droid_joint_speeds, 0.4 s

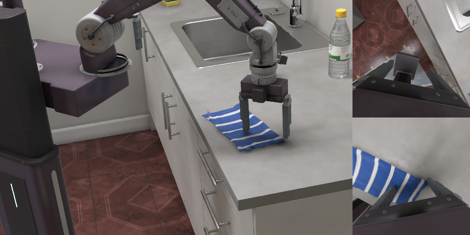R joints 76 51 85 0 43 -80, 169 -624 25, 0 -2 -100, 7 -100 2, 102. L joints -36 24 109 0 47 36, 343 -24 128, 0 0 -100, 0 -100 0, 110. Torso joints 733. Camera -1067 -1239 787, 72 53 -46, 55 -83 -9

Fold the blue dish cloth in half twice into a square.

[0.09, -0.12, 0.07, 0.00, 0.07, 0.80, 0.34, 0.00, 0.00, 0.00, 0.00, 0.00, 0.00, 0.00, 0.000]
